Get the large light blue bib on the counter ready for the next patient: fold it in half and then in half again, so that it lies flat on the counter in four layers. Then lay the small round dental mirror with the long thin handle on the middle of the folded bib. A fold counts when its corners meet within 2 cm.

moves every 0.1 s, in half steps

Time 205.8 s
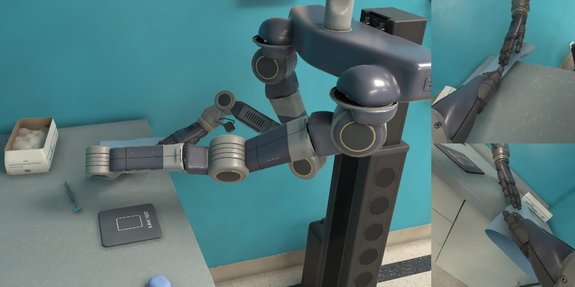C528 R475682565480598492410478463028t555604575i526644596m505649606r483645597l461620589e569666546 L440680527502597524493524403029t557397575i526360601m504347602r482355597l461380589e509631484

R504480501501502498500m500497503 L501506503
R505486504m500502498 L500500506500502500500t498499500
R504494506501504498500m500505495 L500500511500504500500
R504498506500506500500m500505495 L498500512499506502500
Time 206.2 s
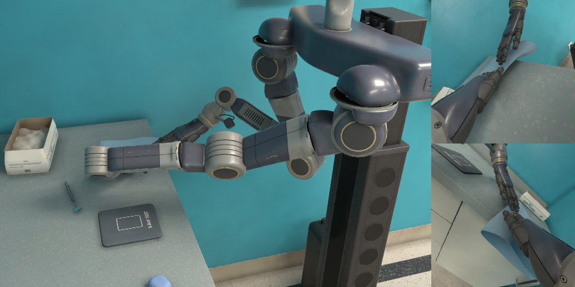C528 R476679566481598492409479465029t555604575i526644596m505651604r483645597l461620589e568667547 L440681530503597524491524403028t556396575i526360601m504347602r483355597l461380589e507629483

R505500504 L498504510t501500500
R504502501500502500500 L502508505502502501500
R502502501m500501499 L504516500
L505518498t499500500
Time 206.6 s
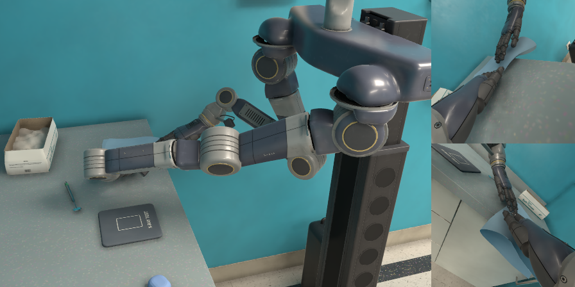C528 R476680566481598492408479466030t555604575i526644596m505653602r483645597l460620589e568667546 L439684531503597524489525404029t557397574i526359600m504347602r483355597l461380588e504624480

R503490499 L507516498t498499500
R506464500 Li501497496
R516448504 L505506498497500501500t500499500i501497496
R541460517499500502500 Lt500500499
